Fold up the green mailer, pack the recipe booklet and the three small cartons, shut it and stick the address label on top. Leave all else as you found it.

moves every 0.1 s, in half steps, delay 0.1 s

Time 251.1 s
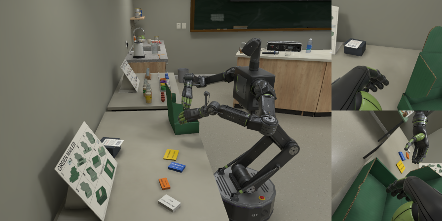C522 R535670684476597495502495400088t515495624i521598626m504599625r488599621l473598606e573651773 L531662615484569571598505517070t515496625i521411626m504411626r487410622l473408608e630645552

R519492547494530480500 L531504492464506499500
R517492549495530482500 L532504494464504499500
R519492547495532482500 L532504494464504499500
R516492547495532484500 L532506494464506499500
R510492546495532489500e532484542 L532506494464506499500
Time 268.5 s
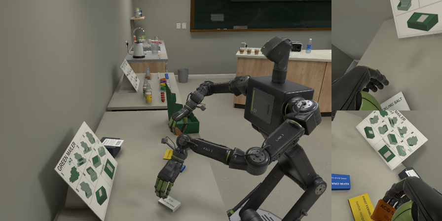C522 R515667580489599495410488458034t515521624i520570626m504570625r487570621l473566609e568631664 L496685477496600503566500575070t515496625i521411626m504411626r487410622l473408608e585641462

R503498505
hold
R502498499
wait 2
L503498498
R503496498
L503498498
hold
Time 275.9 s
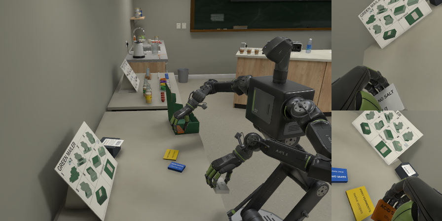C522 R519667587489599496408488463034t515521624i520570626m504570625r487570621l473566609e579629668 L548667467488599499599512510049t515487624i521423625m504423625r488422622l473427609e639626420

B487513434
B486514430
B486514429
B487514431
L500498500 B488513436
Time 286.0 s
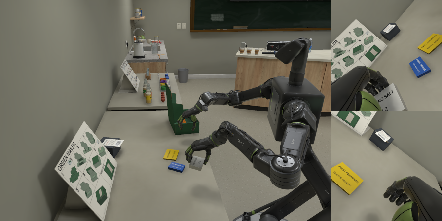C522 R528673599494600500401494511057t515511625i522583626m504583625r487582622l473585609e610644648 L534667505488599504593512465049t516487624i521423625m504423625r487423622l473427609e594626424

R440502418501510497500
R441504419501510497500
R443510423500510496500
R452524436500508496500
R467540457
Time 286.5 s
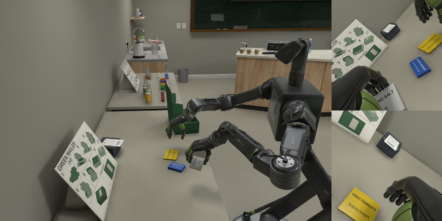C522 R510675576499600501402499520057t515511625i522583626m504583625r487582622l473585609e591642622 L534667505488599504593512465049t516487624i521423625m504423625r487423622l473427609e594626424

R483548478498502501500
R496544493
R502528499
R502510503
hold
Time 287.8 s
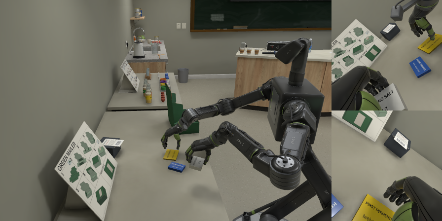C522 R505686569500600500402500522057t515511625i522583626m504583625r487582622l473585609e590644612 L534667505488599504593512465049t516487624i521423625m504423625r487423622l473427609e594626424

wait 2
Rt500498500i500503500m500501500r500499500
Rt500491501i501511501m501507501r500485495l501493500
Rt500483500i501515501m501516501r501465478l503473494
Rt500480498i502519498m502520500r502462458l506455472
Rm502516498r503475457l505465457
Rm501509499r502491471l503484459
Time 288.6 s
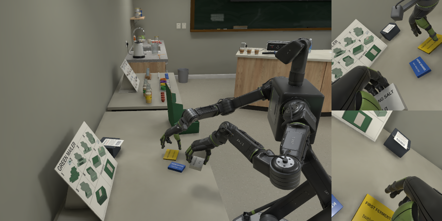C522 R505686569500600500402500522088t515495625i523599626m505597627r488548599l476555602e590644612 L534667505488599504593512465049t516487624i521423625m504423625r487423622l473427609e594626424

Rl500498478
Rm500501500r500499494l501499494
Rt500509501i500495501m500494500r500501495l500500497
Ri500490501m500489500l500501498
Ri500494501m500495500
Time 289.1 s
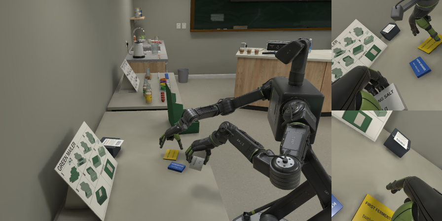C522 R505686569500600500402500522096t515490624i524604625m506605625r490539568l479538561e590644612 L534667505488599504593512465049t516487624i521423625m504423625r487423622l473427609e594626424

Ri500496500m500495500
Rt500506501m500498500l500500499
Rt500501500l501500500
R503500501t500499500
R504506502
R504516502
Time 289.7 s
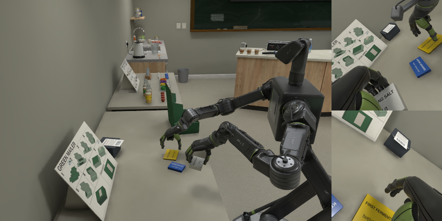C522 R505687569500600500402500522082t515499624i523596626m506596625r490540566l479539560e590644612 L534667505488599504593512465049t516487624i521423625m504423625r487423622l473427609e594626424

R502532503
R501544502e505510492
R502540503
R503530501
R503524501
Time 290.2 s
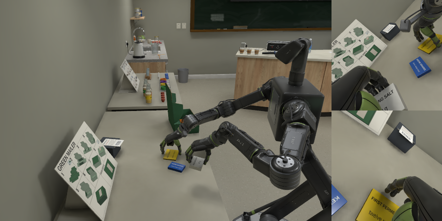C522 R505697570500600500402500522083t515498624i523596626m506596625r490540566l479539560e591647611 L534667505488599504593512465049t516487624i521423625m504423625r487423622l473427609e594626424

R503518501
R503512501
R503512501
hold
hold
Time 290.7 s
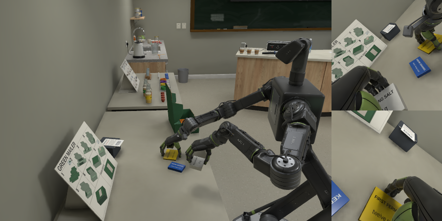C522 R505699570499600500403499522083t515497624i523596626m506595625r490540566l479539560e592648610 L534667505488599504593513465049t516487624i521423625m504423625r487423622l473427609e594626424

R506510501t500505500i500496500m501494501
R506508501
Ri500496500
Rt500506500i500496500
Rt500507500i500496500
Ri500496500m500495500
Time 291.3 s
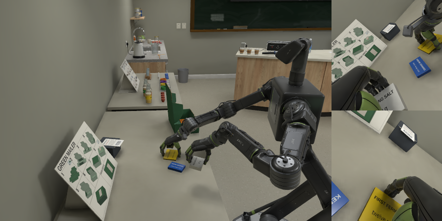C522 R504699570499600500403499522077t514500624i523591626m506594625r490540566l479539560e592648610 L534667505488599504593512465049t516487624i521423625m504423625r487423622l473427609e594626424

Rt501507500i500496500m500499500
Rt501508501i500498500m500497500
Rt502519500i500493500m500492500r500500497l500500498
R506506501t502530498i499487500m500486499l500500497 Lt499470493i500516497
R504504502t503532497i499485500m500486499r500500497
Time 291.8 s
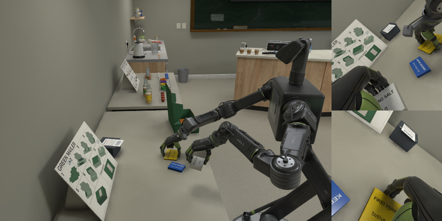C522 R505699569500600500402500522070t514504624i524589625m506590625r490540565l479539558e591648610 L534667505488599504593513465049t516487624i521423625m504423625r487423622l473427609e594626424

Rt503532496i499482499m500487499r500500497l501500497
R504504502500502500500m500487499r500500497
Rr500500497l501501498
Rr500500497l500500498
hold
Rr499501497l500500498
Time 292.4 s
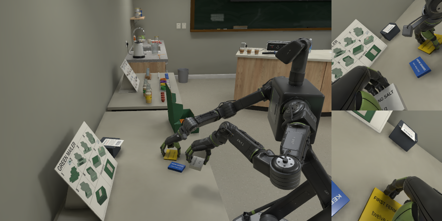C522 R505699569500600500403500523068t514506624i524588625m506589625r491540559l479539554e591648610 L534667505488599504593513465049t515487624i521423625m504423625r487422622l473427609e594626424

hold
R504502502
R504498502i498482499r500501499l500501499 Lt501470493
R504492502
R504486502
R503480501r500501499l500501499
R503480501
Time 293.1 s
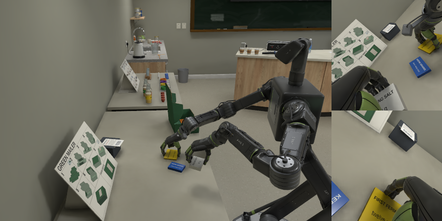C522 R505698570500600500403500523068t515506624i524588625m506589625r490541557l479541552e591648610 L534667505488599504593512465049t515487624i521423625m504423625r487422622l473427609e594626424

R503484501
R501490502t501523493i500485497m500484497r500501499
R501494502t501515495i500487497m500485497
R503498501t498490504i501499501m500498502r500498510l501498509
Rt498486507i501503503m500501504 Lt502470493m500510497
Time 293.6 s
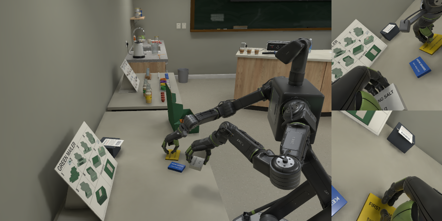C522 R505695570500600500403500523007t517544618i523563623m506567622r490543556l478541551e591647611 L534667505488599504593512465049t515487624i521423625m504423625r487422622l473427609e594626424

Rt498489506i501503503m500500503
Rt499499502i501497501
Rt500504500i500494500m500494500
Rt500505500i500494500m500495500
Rt500505500i500494500m500495500
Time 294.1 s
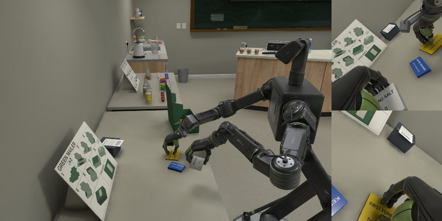C522 R505696569500600500403500523016t515533624i524563626m506566625r490540566l479539560e591647611 L534667505488599504593512465049t516487624i521423625m504423625r487423622l473427609e594626424

Rt500504500i500494500m500494500
Rt500504500i500493500m500495500
Rt500504500i500493500m500495500
Rt500491500i500505500m500505500
R504498502t500478500i500519500m500519500
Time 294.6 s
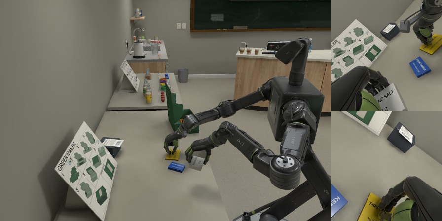C522 R505696569500600500403500523001t515540625i524554626m506557626r490540566l479539560e591647611 L534667505488599504593512465049t516487624i521423625m504423625r487423622l473427609e594626424

R506498501500498500500t500467500i500534499m500526500
R508500502500496500500t500466500i500533500m500527501
R508500502500494500500i500525499m500523500
R508498502500494500500t500488499m500514499
R508498502500496500500
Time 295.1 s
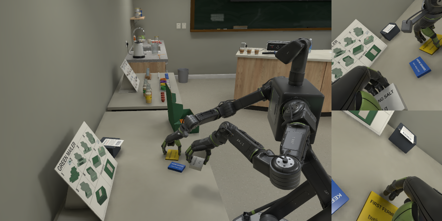C522 R506696569500600500402500520075t515501625i524591626m506590627r490540566l479539560e592648612 L534667505488599504593512465049t516487624i521423625m504423625r487423622l473427609e594626424

R508502502500498500500
R506504501
R503508501
R503512501
R503514501
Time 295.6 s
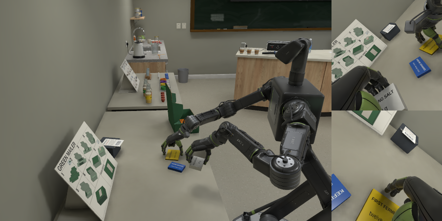C522 R507697569500600500402500518084t515497624i524596626m506596625r490540566l479539560e592649613 L534667505488599504593512465049t516487624i521423625m504423625r487423622l473427609e594626424

R501514502
R503510501
R504510502
Rm501501501
hold
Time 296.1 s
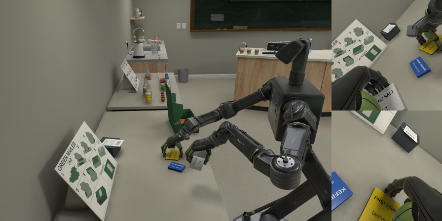C522 R507700569499600500402499518084t515497624i524596626m506595625r490540566l479539560e593650612 L534667505488599504593513465049t516487624i521423625m504423625r487423622l473427609e594626424

Rm501502501
hold
Rt500506500i500496500m501495501
Rm500494501
Rt500507501i500496500
Rt500507501i500496500
Rt500507501i500496500
Rt500506500i500496500
Ri500496500m500499500
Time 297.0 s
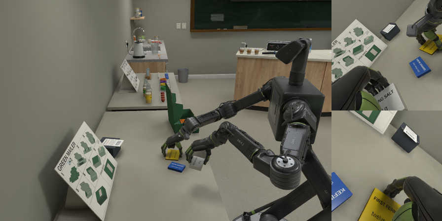C522 R507699569499600500402499518077t515500624i524590626m506594625r490540566l479539560e593649612 L534667505488599504593513465049t516487624i521423625m504423625r487423622l473427609e594626424

Rt500505500i500496500
Rt500503500i499500500m500498500
Rt500508501i499498500m500496500r500500499l500500499
Rt501513501i499495500m500494500r500500497l500500497
Rt501514501i500494500
R505508504t501514500i500493500m500495500r500500497
R505506504t501514500i500492500r500500497l501501498
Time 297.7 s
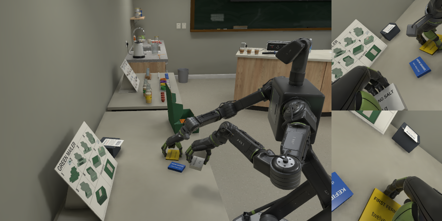C522 R507699569500600500402500518071t514503624i524588625m506590625r490540563l479539557e593649612 L534667505488599504593513465049t516487624i521423625m504423625r487423622l473427609e594626424

R504504502l501501498
R504502502i499491500r500500497l501501498
Rr500500497l500500498
R504500502
Rr500501497l500500498
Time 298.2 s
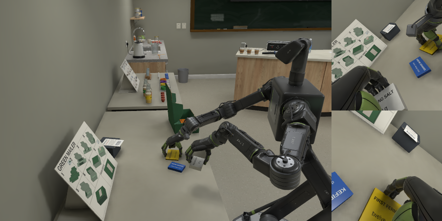C522 R507699569500600500402500518070t515504624i524588625m506589625r490540559l479540554e593649612 L534667505488599504593512465049t516487624i521423625m504423625r487423622l473427609e594626424

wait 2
R504498502r499501499l500501499
R504496502
R504492502
R501488502r500502499l500501499
R501484502
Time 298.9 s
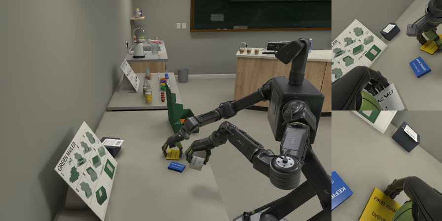C522 R507699569500600500402500518070t515504624i524588625m506589625r490542556l478541552e593649612 L534667505488599504593512465049t516487624i521423625m504423625r487423622l473427609e594626424

R503482501
R503482501
R501482502
R502484503
R502488503
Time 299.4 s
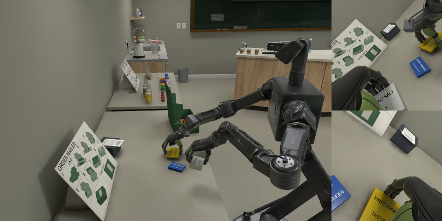C522 R507695569500600500402500518070t515504624i524588625m506589625r490543556l478542551e592648613 L534667505488599504593512465049t516487624i521423625m504423625r487423622l473427609e594626424

hold
R503496501
hold
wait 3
R504486502
R507472503
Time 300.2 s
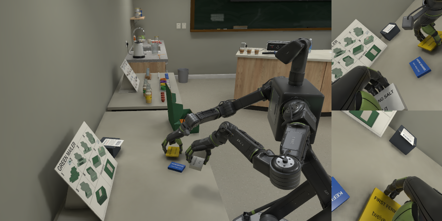C522 R507694569500600500402500518070t515504624i524588625m506589625r490543556l478542551e592648613 L534667505488599504593512465049t516487624i521423625m504423625r487423622l473427609e594626424

R507452503
R510436505
R513426506e490472518
R516430511500498500500e492472524
R527444530501496502500
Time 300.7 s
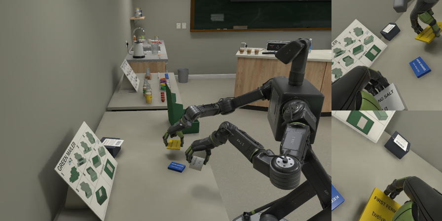C522 R509680570500600500402500518070t515504624i524588625m506589625r490543556l478542551e591644617 L534667505488599504593512465049t516487624i521423625m504423625r487423622l473427609e594626424

R540462550499494503500
R553480571499494503500
R559492583500492504500
R562498589499490506500
R563498590499490506500e574502593
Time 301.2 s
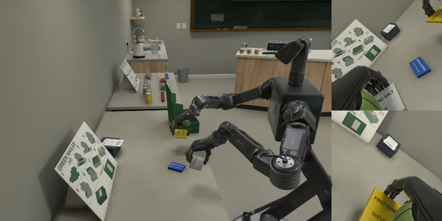C522 R520672585496600501401496513070t515504624i524588625m506589625r490543556l478542551e599644635 L534667505488599504593513465049t516487624i521423625m504423625r487423622l473427609e594626424

R563496590499492506500e579494589
R561494591500492504500e585488583
R562498589500490504500e590484577
R562496589499490506500
R562496589499492506500
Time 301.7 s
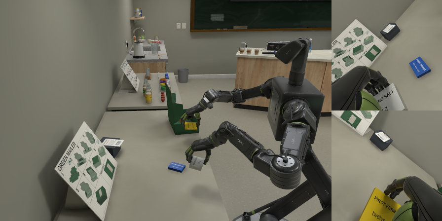C522 R537671609490600500401490504070t515504624i524588625m506589625r490543556l478542551e623643658 L534667505488599504593512465049t516487624i521423625m504423625r487423622l473427609e594626424

R559496588500492504500
R556496587500490504500
R549494590499490506500
R533496595499490506500
R515496600500490507500
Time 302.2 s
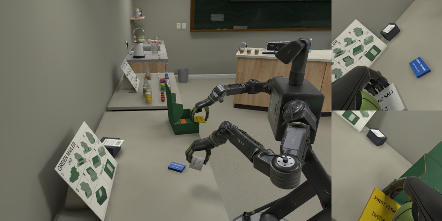C522 R553670633485599499401485495070t515504624i524588625m506589625r490543556l478542551e651630673 L534667505488599504593513465049t516487624i521423625m504423625r487423622l473427609e594626424

R500496603500490507500
R489498600500492504500
R473500577502492503500
R458504546501494502500
R442512506501496494500
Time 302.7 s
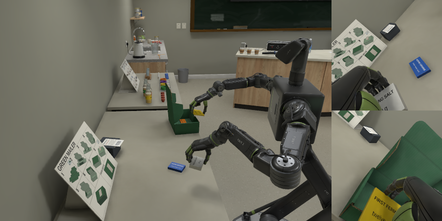C522 R552670660480598497403480486070t515504624i524588625m506589625r490543556l478542551e660622675 L534667506488599504593512465049t516487624i521423625m504423625r487423622l473427609e594626424

R433514477503498491500e419540481
R444512469505500492500
R463504476502500496500
R484500486501500497500
hold
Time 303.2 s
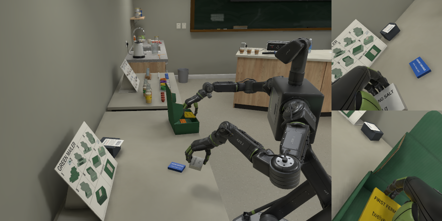C522 R537674658486599498402486484070t515504624i524588625m506589625r490543556l478542551e643631671 L534667505488599504593512465049t516487624i521423625m504423625r487423622l473427609e594626424

hold
hold
hold
hold
R501498497
R502498496
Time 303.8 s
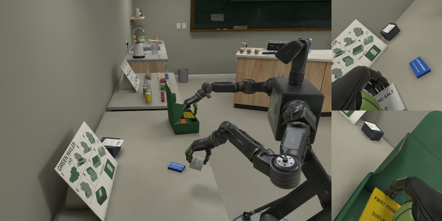C522 R537674657486599498402486484070t515504624i524588625m506589625r490543556l478542551e642631671 L534667505488599504593512465049t516487624i521423625m504423625r487423622l473427609e594626424

hold
R502498499
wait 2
R496502498501500494500
R491510497502500489500
R485524495504500483500
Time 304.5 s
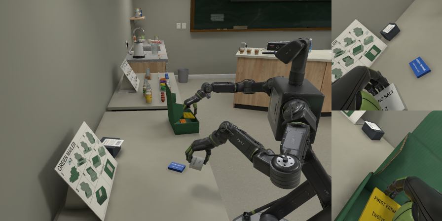C522 R536675657488599498402488484070t515504624i524588625m506589625r490543556l478542551e640631670 L534667505488599504593512465049t516487624i521423625m504423625r487423622l473427609e594626424

R483536496504500483500
R489554498502500489500
R497566499
R503564501
R503556501
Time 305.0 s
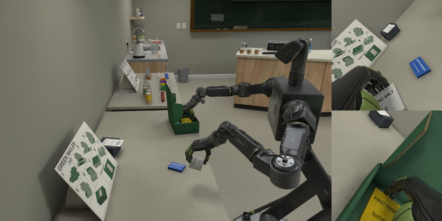C522 R533687656500600500401500484070t515504624i524588625m506589625r490543556l478542551e632636666 L534667505488599504593512465049t516487624i521423625m504423625r487423622l473427609e594626424

R502542499
R502526499
R502514499
R503508501 Li499517497r501504499
hold
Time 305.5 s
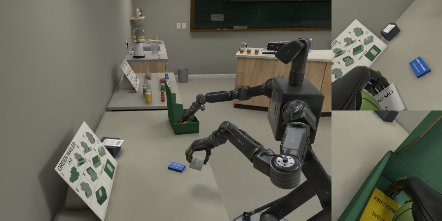C522 R533698656500600500401500484070t515504624i524588625m506589625r490543556l478542551e632641664 L534667505488599504593512465049t516487624i521423625m504423625r487423622l473427609e594626424

hold
R502500499t501506500i500495500m500498500
Rt500499500i500499500m500499500
Rt500498500i500502500m500502500
Rt500496500i500504500m500505500
Rt500491500i500509500m500511500r500499502l500499501
Rt501490500i500510500m500512500r500496504l501498505
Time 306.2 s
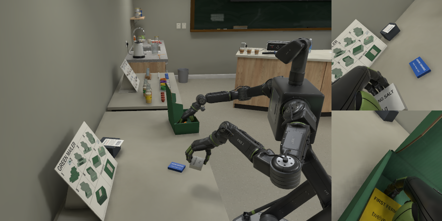C522 R533699656499600500401499484076t514501624i524591625m506592625r490543556l478542551e632641664 L534667505488599504593512465049t516487624i521423625m504423625r488423621l473427609e594626424

Ri500506500m500511500r500499505l500499503
Rt500499500m501507500r500499503l501498505
Rt500502500r500501504l500500503
R502496499t500503501i500499501m500498501r500499506l501499505
R502488499t500507502i500496501m500494501r500499503l500500502
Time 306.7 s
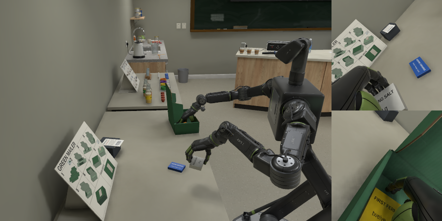C522 R533699656499600500401499484094t515493624i524599625m506604625r490541562l478540557e632641664 L534667505488599504593512465049t516487624i521423625m504423625r488423621l473427609e594626424

R502474499t500511502i500494501m500491501r500500498l501500498
R506454501499500503500t500511501m500493500r500500497l501500497
R510434501498500508500t500507501r500500497
R517420504497500514500t500491498i500505499m500503500r500499503l500499503
R527416509496500517500r500499503e548460531
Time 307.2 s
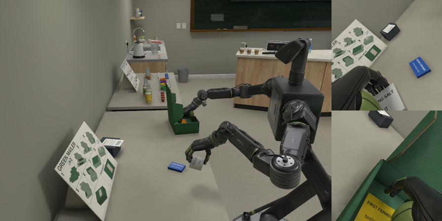C522 R534687656495600500401495484074t515505627i524594627m506595625r490540562l479540556e635638666 L534667505488599504593512465049t516487624i521423625m504423625r488423621l473427609e594626424

R542424518496500517500m500504500r500500502l500500502e564456533
R560438530496500517500r500500502l500500501
R568456525497498514500r500501501
R565472505498494508500
R553486471499486503500
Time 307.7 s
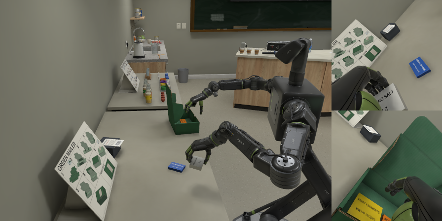C522 R548671661480598498403480483089t515495625i524599626m506599626r490540566l479539559e654626674 L534667506488599504593513465049t516487624i521423625m504423625r488423621l473427609e594626424

R534494435500482500500
R521498410502478496500
R515500398503476493500
R504500395501476494500
R490500397501478494500
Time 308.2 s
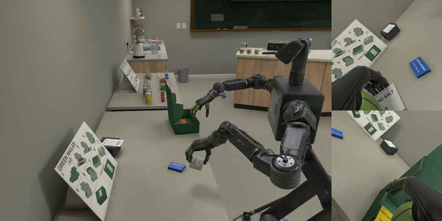C522 R555670640483598495408482465090t515494624i524599626m506599626r490540566l479539560e658623675 L534667505488599504593512465049t516487624i521423625m504423625r488423621l473427609e594626424

R478500400501478494500
R468502402501480494500
R463502402502480496500
R462500401502480496500e409530459
R462502401502480496500e410524453 Lt500470493
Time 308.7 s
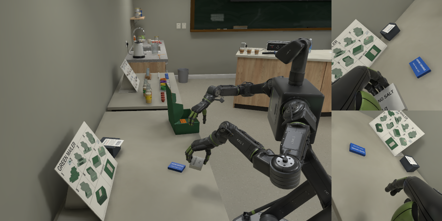C522 R546671613489599494416488447090t515494624i524599626m506599626r490540566l479539560e638635668 L534667505488599504593512465049t516487624i521423625m504423625r488423621l473427609e594626424

R463502402502480496500e414520448
R464502404502480496500
R464500404502480496500
R463500402502480496500
R463498402501480497500
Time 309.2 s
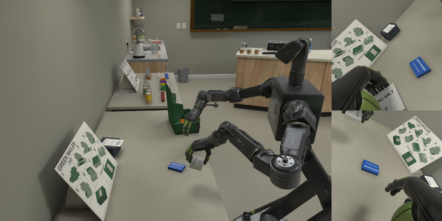C522 R535672586495600495428493431090t515494624i524599626m506599626r490540566l479539560e614640654 L534667505488599504593512465049t516487624i521423625m504423625r488423621l473427609e594626424

R464500404501480497500
R464500404502480496500
R463502402502480496500
R463500402501480497500
R464504404501480497500
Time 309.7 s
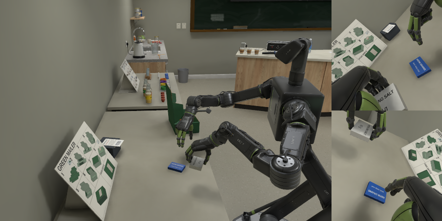C522 R524673558501600496443498418090t515494624i524599626m506599626r490540566l479539560e594639631 L534667505488599504593512465049t516487624i521423625m504423625r488423621l473427609e594626424

R466508410502482496500
R472520427502484499500
R481538448500488500500e483482430
R490546473500494500500e491488456
R496540493e497496481
